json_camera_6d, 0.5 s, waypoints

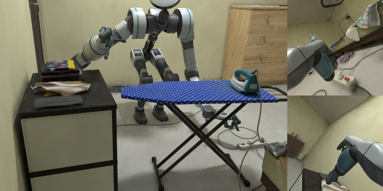R -205 -258 1382, -7 78 -63, -1 -63 -78, 85, tips 21 -14 152, 21 129 153, 9 55 93. L 701 252 1981, 60 79 -5, -64 52 57, 0, tips 30 -54 100, 26 -60 154, 8 -54 94. Camera 1082, 2 -93 -36
{"right": {"position": [-0.205, -0.258, 1.382], "rotation": [0.998, 0.047, -0.050, -0.009, -0.629, -0.777], "gripper": 0.085, "thumb": [0.021, -0.014, 0.152], "index": [0.021, 0.129, 0.153], "middle": [0.009, 0.055, 0.093]}, "left": {"position": [0.701, 0.252, 1.981], "rotation": [-0.476, 0.314, -0.822, -0.639, 0.519, 0.568], "gripper": 0.000, "thumb": [0.030, -0.054, 0.100], "index": [0.026, -0.060, 0.154], "middle": [0.008, -0.054, 0.094]}}

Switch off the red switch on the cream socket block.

{"right": {"position": [-0.205, -0.258, 1.382], "rotation": [0.998, 0.047, -0.050, -0.009, -0.629, -0.777], "gripper": 0.085, "thumb": [0.021, -0.013, 0.152], "index": [0.021, 0.129, 0.153], "middle": [0.009, 0.055, 0.093]}, "left": {"position": [0.666, 0.171, 1.972], "rotation": [-0.475, 0.315, -0.822, -0.635, 0.524, 0.568], "gripper": 0.000, "thumb": [0.031, -0.055, 0.100], "index": [0.026, -0.059, 0.153], "middle": [0.008, -0.054, 0.094]}}
